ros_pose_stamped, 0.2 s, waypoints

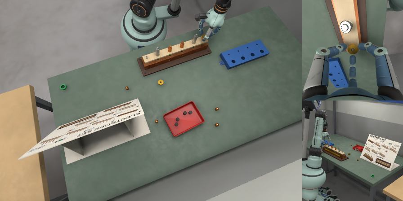R 209 286 104, 1 -10 -100, -85 52 -6, 34, tips 0 -26 147, 23 12 147, -20 12 146. Base. Camera 716 -91 760, -30 4 -95, 19 98 -2
pose: {position: {x: 0.2085, y: 0.2862, z: 0.1037}, orientation: {x: 0.489, y: -0.871, z: 0.045, w: 0.018}}
gripper: {position: 0.0339}
thumb: {thumb_x: 0.0000, thumb_y: -0.0255, thumb_z: 0.1473}
index: {index_x: 0.0225, index_y: 0.0119, index_z: 0.1472}
middle: {middle_x: -0.0205, middle_y: 0.0123, middle_z: 0.1462}
base: {forward: 0.0000, left: 0.0000, turn_left: 0.000}

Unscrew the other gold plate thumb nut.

pose: {position: {x: 0.2089, y: 0.2863, z: 0.1059}, orientation: {x: 0.252, y: -0.966, z: 0.053, w: 0.008}}
gripper: {position: 0.0347}
thumb: {thumb_x: 0.0000, thumb_y: -0.0250, thumb_z: 0.1471}
index: {index_x: 0.0221, index_y: 0.0126, index_z: 0.1462}
middle: {middle_x: -0.0214, middle_y: 0.0124, middle_z: 0.1462}
base: {forward: -0.0003, left: -0.0001, turn_left: 0.000}
